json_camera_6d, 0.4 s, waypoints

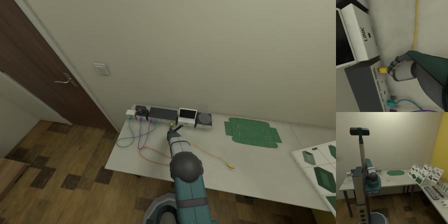R 16 115 941, -31 -56 77, 31 71 64, 0, tips 26 58 117, 24 72 125, 5 40 64. Base. Head 100 54. Camera 878, 0 -59 -81
{"arm": {"position": [0.016, 0.115, 0.941], "rotation": [0.900, -0.434, 0.047, 0.308, 0.707, 0.637], "gripper": 0.000, "thumb": [0.026, 0.058, 0.117], "index": [0.024, 0.072, 0.125], "middle": [0.005, 0.040, 0.064]}, "base": [0.000, 0.000, 0.000], "head": [1.745, 0.944]}

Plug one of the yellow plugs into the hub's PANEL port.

{"arm": {"position": [0.017, 0.101, 0.950], "rotation": [0.899, -0.436, 0.042, 0.310, 0.701, 0.642], "gripper": 0.000, "thumb": [0.025, 0.049, 0.119], "index": [0.023, 0.060, 0.122], "middle": [0.005, 0.040, 0.064]}, "base": [0.000, 0.000, 0.000], "head": [1.745, 0.944]}
